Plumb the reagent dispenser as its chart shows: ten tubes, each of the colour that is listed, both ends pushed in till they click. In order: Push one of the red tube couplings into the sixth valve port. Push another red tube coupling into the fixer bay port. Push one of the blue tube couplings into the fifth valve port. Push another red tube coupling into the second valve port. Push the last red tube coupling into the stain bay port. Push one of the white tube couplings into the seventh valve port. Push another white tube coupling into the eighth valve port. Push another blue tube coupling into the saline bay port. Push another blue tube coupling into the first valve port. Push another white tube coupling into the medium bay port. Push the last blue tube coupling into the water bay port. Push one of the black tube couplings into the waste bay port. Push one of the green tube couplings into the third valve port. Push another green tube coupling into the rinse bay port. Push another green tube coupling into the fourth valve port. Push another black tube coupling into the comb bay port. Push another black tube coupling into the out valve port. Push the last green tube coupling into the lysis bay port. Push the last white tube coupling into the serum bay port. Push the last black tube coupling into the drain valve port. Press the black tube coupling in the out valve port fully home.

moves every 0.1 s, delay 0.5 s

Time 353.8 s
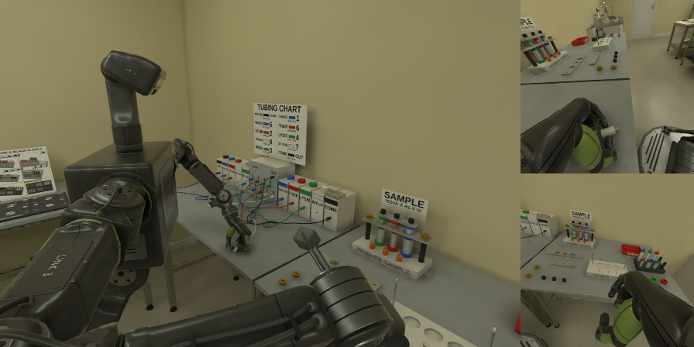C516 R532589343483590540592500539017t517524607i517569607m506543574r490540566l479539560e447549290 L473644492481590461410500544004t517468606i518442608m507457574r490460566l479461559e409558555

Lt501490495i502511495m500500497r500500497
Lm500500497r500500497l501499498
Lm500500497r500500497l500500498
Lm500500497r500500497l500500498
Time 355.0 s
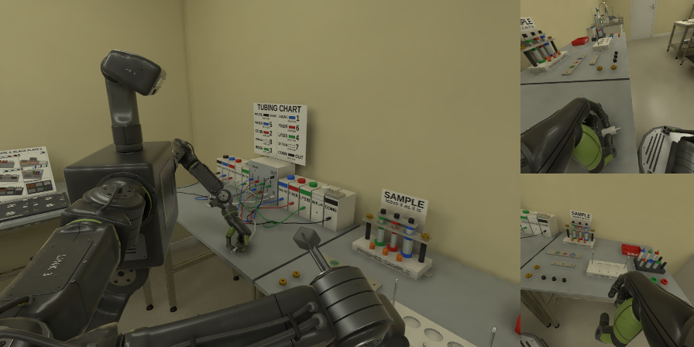C516 R532589343483590540592499539017t517524607i517569607m506543574r490540566l479539560e447549290 L473644492481590461410500544002t518466606i521443608m507456565r490459558l479460553e409558555

L499498500t502488493i500512492r500498499
L500490501t502485491i501515490m500499500
L502479501r500499500
L507468504500497500500t502484491i504516490
L513461508500493501500
L516466511501486502500
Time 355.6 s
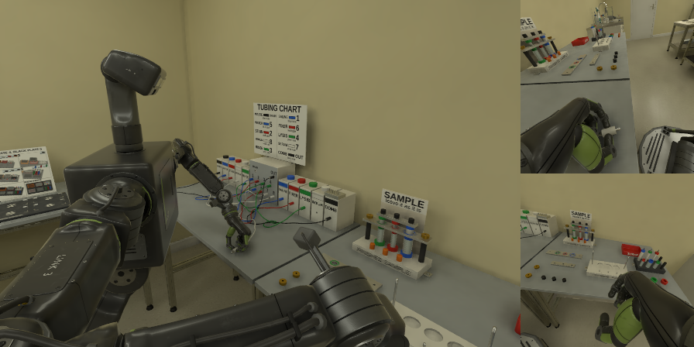C516 R532589343483590540592500539017t517524607i517569607m506543574r490540566l479539560e447549290 L473644492481590461410500544002t518466606i521443608m507456563r490458556l478458551e409558555

L517476512501480502500
L517484511500477502500
L516488510500478503500
L516491509499478503500
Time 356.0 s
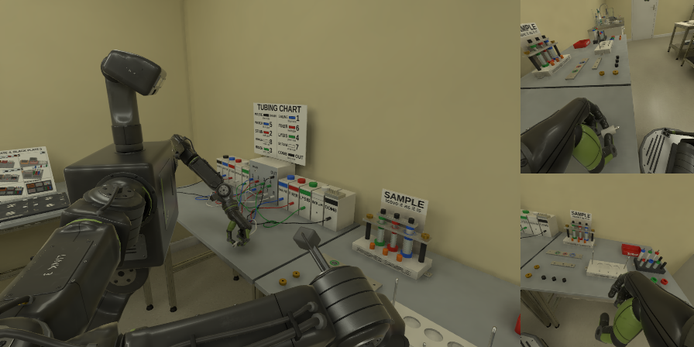C516 R532589343483590540592500539017t517524607i517569607m506543574r490540566l479539560e447549290 L476634493482590460409500541002t518466606i518444608m507455563r490457556l478458551e408549555

L517493511499476502500
L517495512500475502500
L518496512500474503500
L519497513499473503500
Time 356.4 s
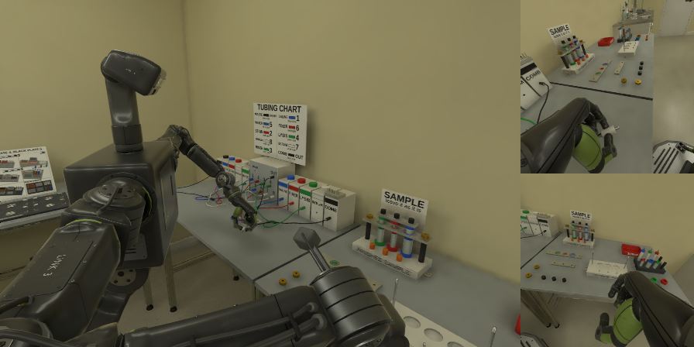C516 R532589343483590540592499539017t517524607i517569607m506543574r490540566l479539560e447549290 L484625498491590457401497514002t518466606i518444608m507455563r490457556l478458551e407542555

L520498513499473502500
L520498512499474502500
L518499511499474502500
L518500511498474502500
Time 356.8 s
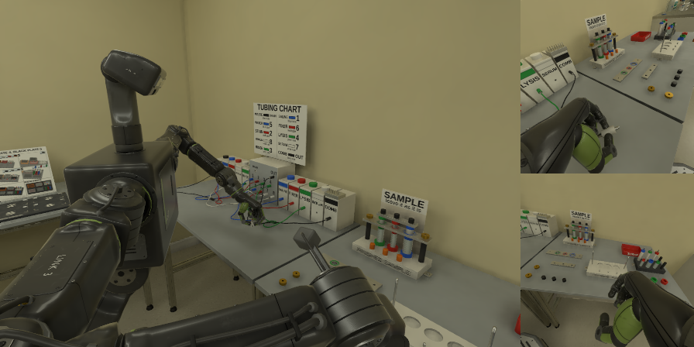C516 R532589343483590540592499539017t517524607i517569607m506543574r490540566l479539560e447549290 L492622503503590456403493479002t518466606i518444608m507455563r490457556l478458551e407546555

L519501511498474502500
L519501512498474502500
L519501512498475501500e524530492
L520501512498475501500e527528490
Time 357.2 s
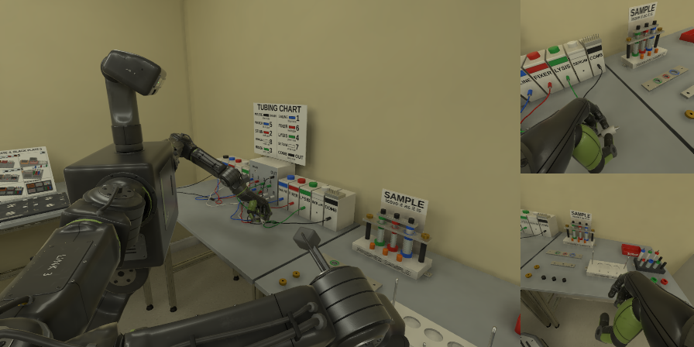C516 R532589343483590540592500539017t517524607i517569607m506543574r490540566l479539560e447549290 L501621508517589458419488443002t518466606i518444608m507455563r490457556l478458551e412556555

L520501512498474501500
L520501512498474501500
L520502512498474501500
L520502512497474500500
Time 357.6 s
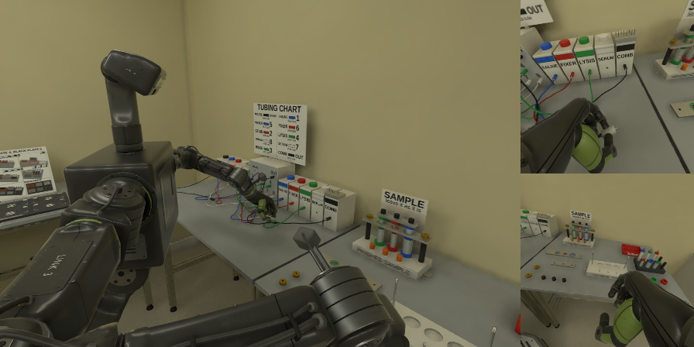C516 R532589343483590540592500539017t517524607i517569607m506543574r490540566l479539560e447549290 L510622514529589464447484417002t519466606i518444608m507455563r490457556l478458551e420570553

L520503513497475500500
L520503514498475500500
L521503514498474500500
L523504515498474499500e532508480
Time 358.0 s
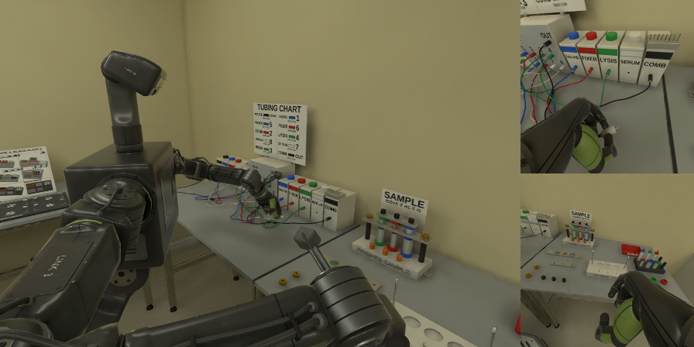C516 R532589343483590540592500539017t517524607i517569607m506543574r490540566l479539560e447549290 L520623519540588475483480404002t519466606i518444608m507455563r490457556l478458551e433582547

L524506516498475498500e531504480
L524507516498477498500
L527509518498480499500
L527510518499486499500
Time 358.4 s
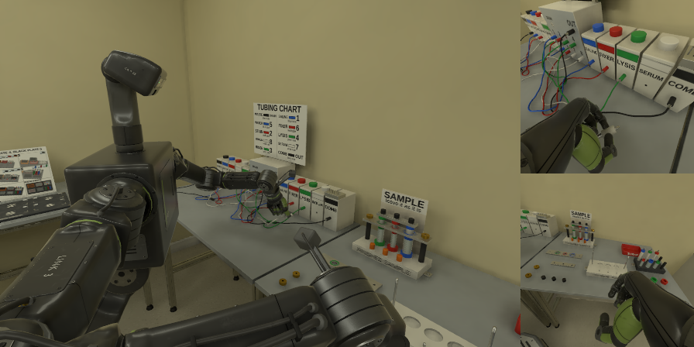C516 R532589343483590540592500539017t517524607i517569607m506543574r490540566l479539560e447549290 L529624525547587488520476405002t519466606i518444608m507455563r490457556l478458551e446589538

L521509515
L513506510
L505502505500500499500t500484491
hold
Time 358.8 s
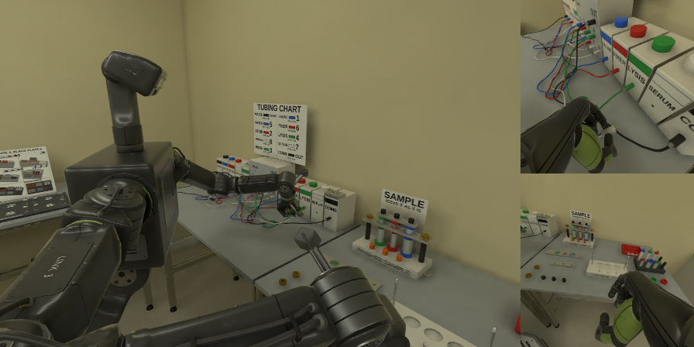C516 R532589343483590540592499539017t517524607i517569607m506543574r490540566l479539560e447549290 L540628533550586503552472419002t519466606i518444608m507455563r490457556l478458551e459590529

hold
hold
hold
hold
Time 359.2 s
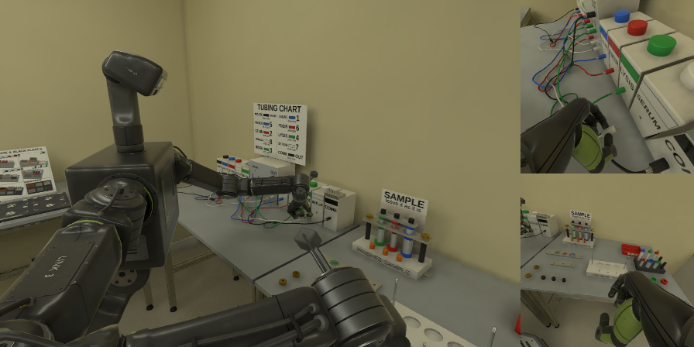C516 R532590343483590540592500539017t517524607i517569607m506543574r490540566l479539560e446549290 L549631538550586507559471425002t519466606i518444608m507455563r490457556l478458551e465589525

L499499501
hold
L499499501
L501500503
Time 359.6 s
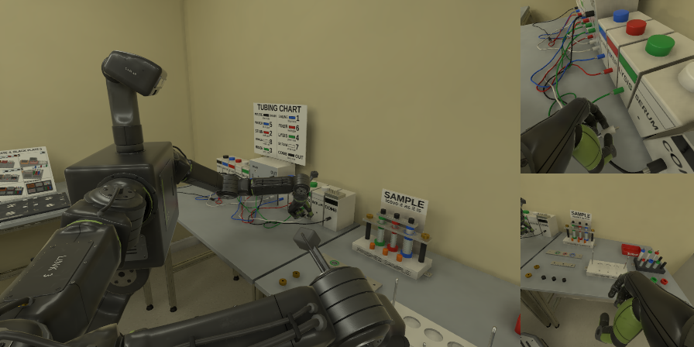C516 R532589343483590540592500539017t517524607i517569607m506543574r490540566l479539560e446549290 L549631538551586507559471425002t518466606i518444608m507455563r490457556l478458551e464589525

L506501508499500501500
L511501512
L513502513499500501500
L512502512
L509500509500500501500
L506499506
L504498505
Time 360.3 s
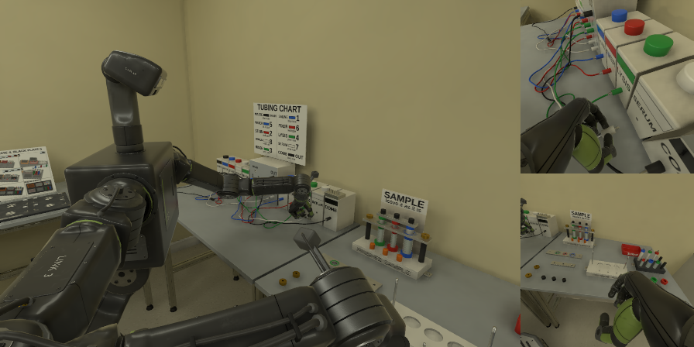C516 R532589343483590540592499539017t517524607i517569607m506543574r490540566l479539560e446549290 L551632541550586506559471425002t518466606i518444608m507455563r490457556l478458551e467588523

L503498505500500499500
L503499504
L502500503
L503498503
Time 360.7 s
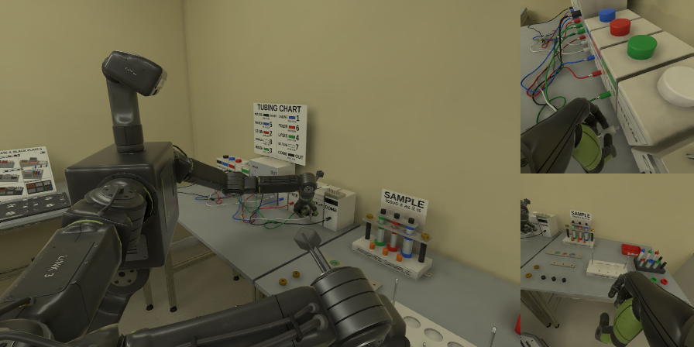C516 R532589343483590540592500539017t517524607i517569607m506543574r490540566l479539560e446549290 L556633545548587505560471425002t517466606i518444608m507455563r490457556l478458551e472585520

L503497503
hold
hold
hold
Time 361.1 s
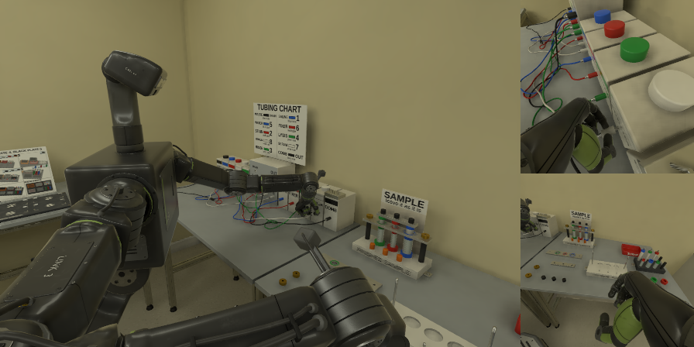C516 R532589343483590540592499539017t517524607i517569607m506543574r490540566l479539560e446549290 L557633546549587505559471425002t517466606i518443608m507455563r490457556l478458551e473584519

L502497502
L503497502t503484490i504517489
L504496503
L505496504
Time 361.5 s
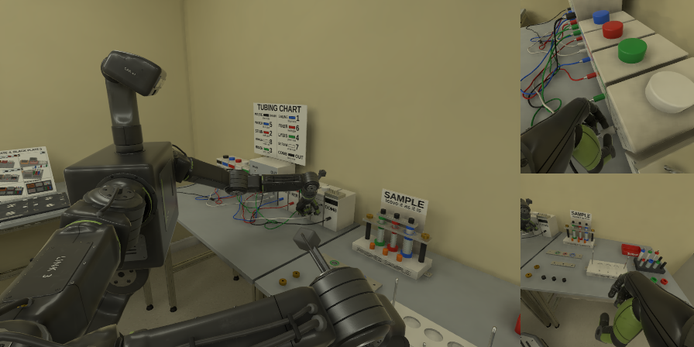C516 R532589343483590540592499539017t517524607i517569607m506543574r490540566l479539560e447549290 L558633547549587505560471425002t516466606i518443608m507455563r490457556l478458551e474583519

L505497504
L503499503
hold
hold
L500499501
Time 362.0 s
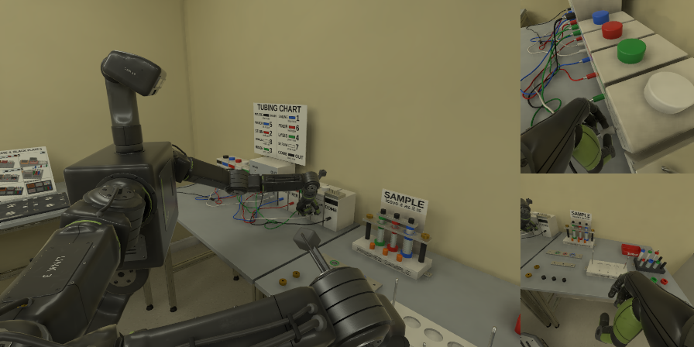C516 R532589343483590541592499539017t517524607i517569607m506543574r490540566l479539560e447549290 L558632547549587505560471425002t516465606i518443608m507455563r490457556l478458551e475582518

L499499500
L498499499
L497499498
hold
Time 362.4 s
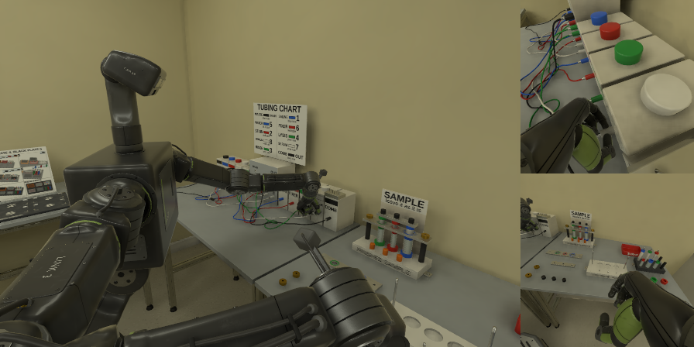C516 R532589343483590541592499539017t517524607i517569607m506543574r490540566l479539560e447549290 L559632548549587505560471425002t516465606i518443609m507455563r490457556l478458551e475582518

hold
L497498499
hold
hold
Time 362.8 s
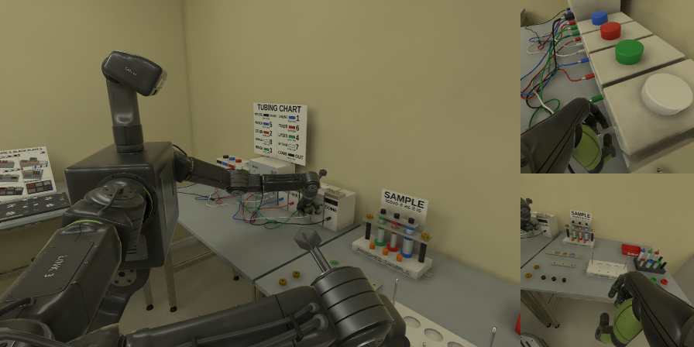C516 R532589343483590540592500539017t517524607i517569607m506543574r490540566l479539560e447549290 L559633548549587505559471425002t517466606i518443608m507455563r490457556l478458551e474583519

L499498500t502487493i503514492
L500498501t500496498i501505498
L500498502t500501500i500499500
Lt500504501i499497500
Lt501506501i500495499
Lt499512500i498487499m500501505r500502504l500502504
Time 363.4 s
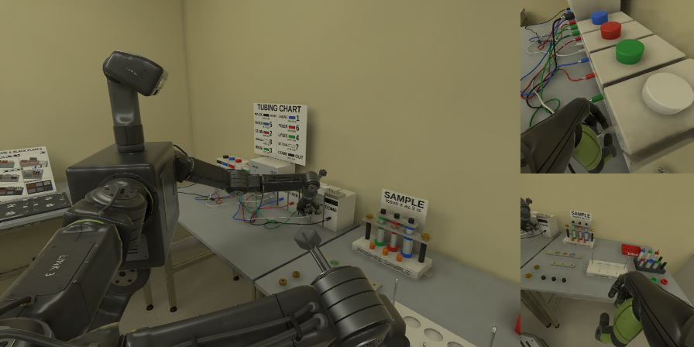C516 R532589343483590540592500539017t517524607i517569607m506543574r490540566l479539560e446549290 L559633547549587505559471425002t518466606i518443608m507455563r490457556l478458551e474583519

L499500500t500506499i499489499m500501506r500501504l500501503
Li499494499m500500506r500502507l501502506
Lt500499500m500500506l501500503
Li500501500m500501505r500500503l500500503
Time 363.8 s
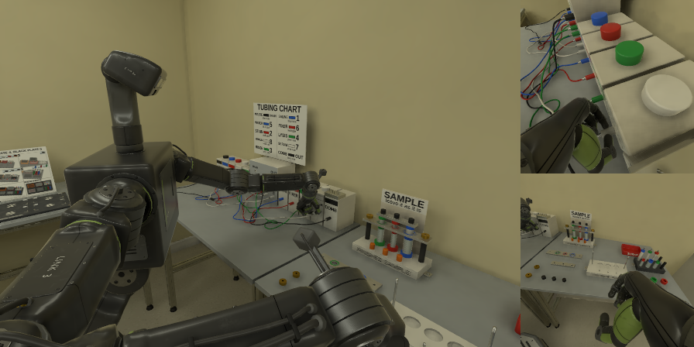C516 R532589343483590541592499539017t517524607i517569607m506543574r490540566l479539560e446549290 L559632548549587505559471425006t517468607i518441609m507455563r490457556l478458551e474583518

Lr500500502l500500502
Lr500500502
L498500501
Lr500500501l500500501
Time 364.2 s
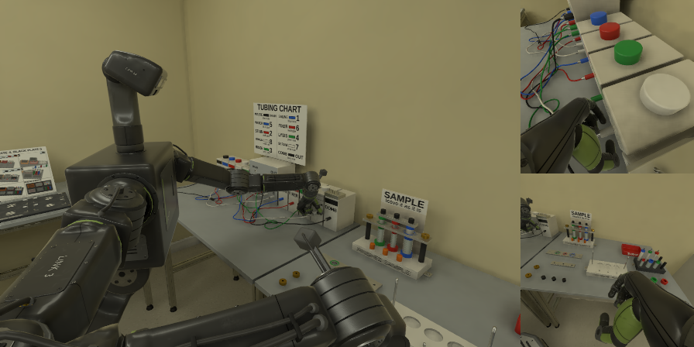C516 R532589343483590540592500539017t517524607i517569607m506543574r490540566l479539560e446549290 L559632548549587505559471425018t517476606i517430607m507456569r490459562l478460556e475583518

Lm500500501
L499499501
Ll501501501
hold
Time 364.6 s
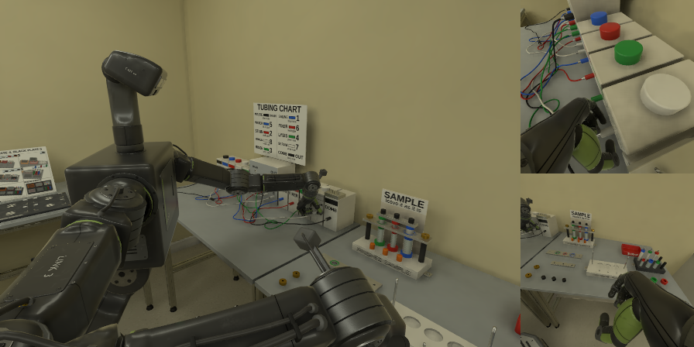C516 R532589343483590540592500539017t517524607i517569607m506543574r490540566l479539560e446549290 L559632548549587505559471425017t517476607i517431608m507457574r490460565l478460558e475583518

L496495501
L491487501
L482479503500502500500e484499521
L472471506500504500500
L464470509501509501500
L462473511502517502500
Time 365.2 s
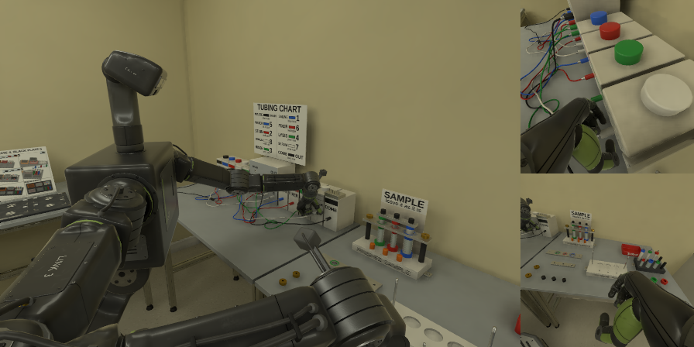C516 R532589343483590540592500539017t517524607i517569607m506543574r490540566l479539560e446549290 L559632548549587505559471425017t517475607i517431608m507457574r490460566l479461560e474583519

L463479512503522502500
L465485512504524501500
L467489512504524501500
L468492513503524501500
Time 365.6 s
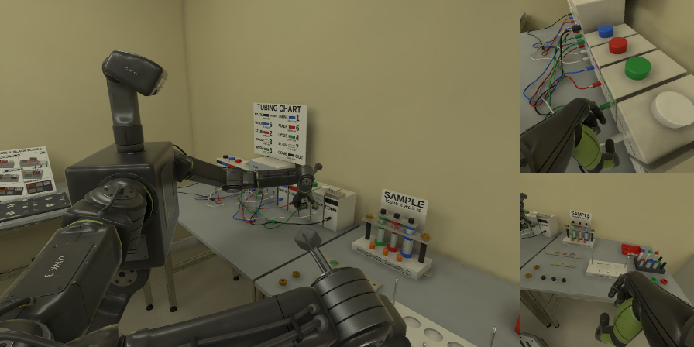C516 R532589343483590541592500539017t517524607i517569607m506543574r490540566l479539560e446549290 L550623549549587504556472422017t517476607i517431608m507457574r490460566l479461560e463583531

L469493514503524501500
L470494513504525500500e451467521
L471495512504525499500
L472495512504524499500
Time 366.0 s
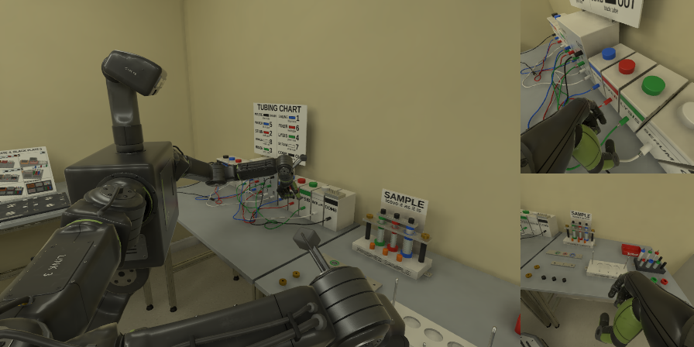C516 R532589343483590541592499539017t517524607i517569607m506543574r490540566l479539560e447549290 L535615554547588493529478407017t517476607i517431608m507457574r490460566l479461560e442579545

L472495512504524499500
L472496512503525499500
L472496513503525498500
L473496513503525497500
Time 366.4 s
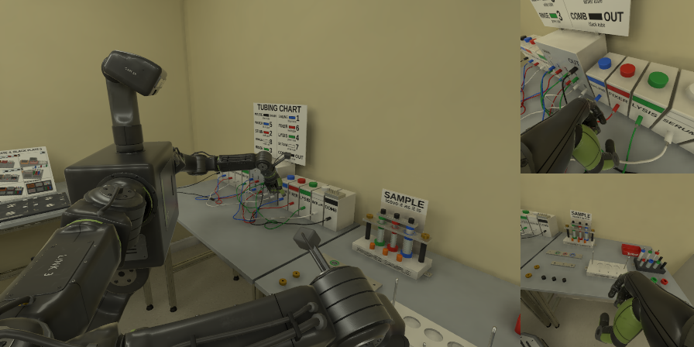C516 R532589344483590540592500539017t517524607i517569607m506543574r490540566l479539560e447549290 L522612559541589482493484402017t517476607i517431608m507457574r490460566l479461560e421566554

L475497511502522497500
L480497510502518497500
L483498509502516498500
L484498509502515498500
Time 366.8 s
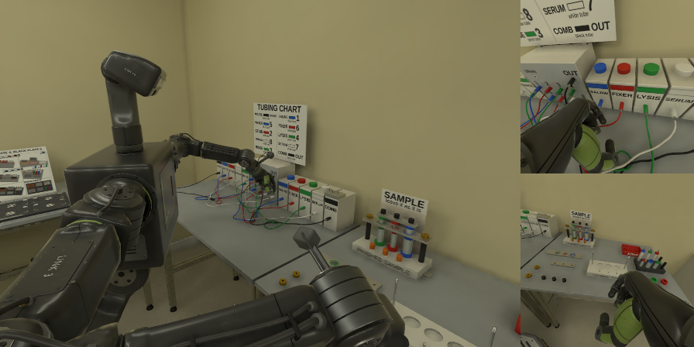C516 R532589344483590540592500539017t517524607i517569607m506543574r490540566l479539560e447549290 L510611564534590473457489410017t517476607i517431608m507457574r490460566l479461560e407544555

L483497508502515498500
L483498507502516497500
L484499506501515498500
L486499505500510498500
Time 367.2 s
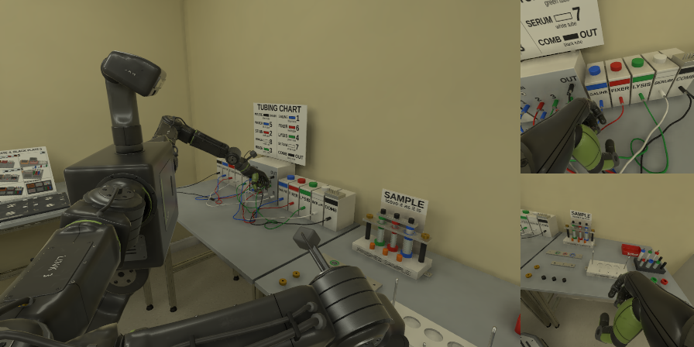C516 R532589343483590540592499539017t517524607i517569607m506543574r490540566l479539560e447549290 L500610568528590467432495427017t517476607i517431608m507457574r490460566l479461560e402531552

L490498503500506499500
L495498502
hold
hold
